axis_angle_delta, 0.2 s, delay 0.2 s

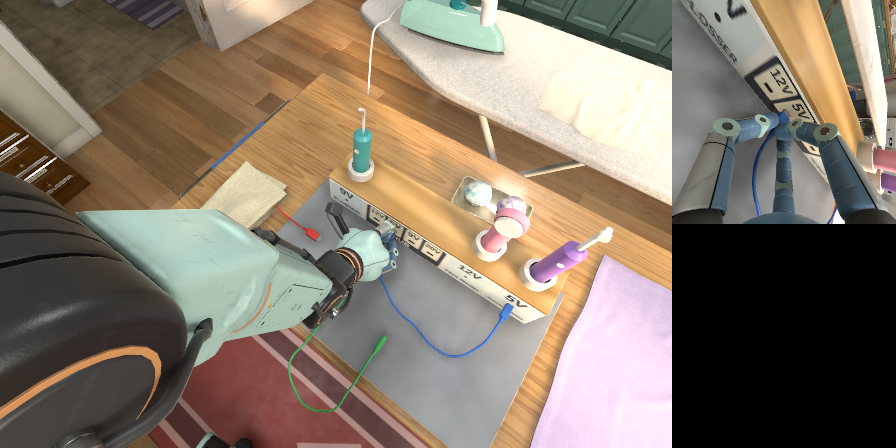R 653 -72 67, 77 -14 -62, 15 -91 39, 7, tips 0 -16 145, -3 -2 136, -13 7 145. Base. Camera 379 -141 661, 37 25 -89, 51 -86 -3

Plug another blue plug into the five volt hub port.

position: 0.5 -0.1 -0.1; rotation: -0.21 -0.97 -0.13 0.2; gripper: 0.0; thumb: 0.0 1.9 -1.1; index: -0.3 -0.1 -0.2; middle: 1.8 -2.0 -1.6
base: 0.0 0.0 0.0
